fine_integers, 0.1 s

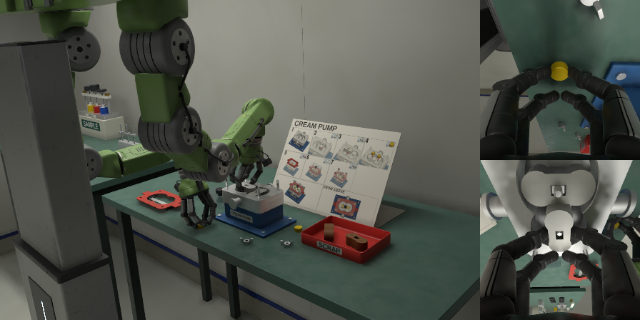R 495 41 970, -1 34 -94, -100 -1 1, 22, tips 18 -19 146, 18 19 146, -18 10 143, -18 -10 143. L 355 85 871, 0 -30 -95, 100 0 0, 19, tips 18 16 146, 18 -18 146, -18 -8 143, -18 9 143. Base. Camera -444 -1004 1465, 64 71 -29, 73 -68 -7
49461,4092,97013,-20430,20314,3655,2235,1818,-1928,14636,1842,1907,14629,-1842,990,14342,-1842,-1002,14350,35547,8521,87051,20511,20612,-3180,1884,1838,1635,14622,1842,-1849,14593,-1842,-775,14297,-1842,916,14333,0,0,0

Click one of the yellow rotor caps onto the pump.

49445,4071,97062,-20433,20314,3644,701,1807,-1133,14348,1842,707,14229,-1842,590,14142,-1842,-802,14249,35419,8552,86881,20499,20628,-3225,384,1839,685,14253,1842,-419,14033,-1842,-123,14023,-1842,317,14133,-13,6,0
